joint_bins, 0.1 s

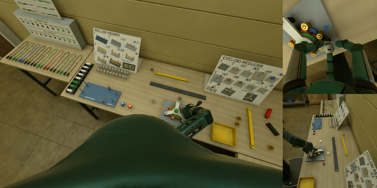R joints 62 15 75 38 -77 105, 330 -329 72, -1 -1 -100, -99 -15 1, 38, tips 0 -28 152, 23 13 152, -23 13 152. Torso joints 825. Base. Camera 94 -6 902, 48 -4 -88, -8 -100 0

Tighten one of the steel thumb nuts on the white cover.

128 139 110 126 106 91 76 128 128 128 128 128 128 128 128 128 128 128 128 128
